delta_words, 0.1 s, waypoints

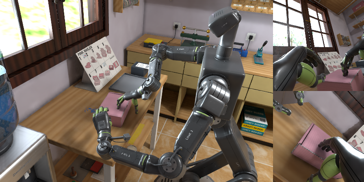R -14 744 1024, -13 99 2, -96 -13 23, 93, tips 15 -8 124, 21 101 125, 4 100 125, -13 101 122, -27 100 105. L -111 688 896, 5 37 93, 37 86 -36, 28, tips 15 -25 124, 21 -68 125, 4 -68 125, -13 -69 122, -28 -71 109. Base. Camera 1644, 3 52 86, 100 -5 0

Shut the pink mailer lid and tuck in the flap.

R down 3 tipright 1 close 1t500501500i500500500m500499500r500499500l500501499 L away 1 tipaway 0 close 1t500500500i500500499m500501500r500500500l500500500 B500500500
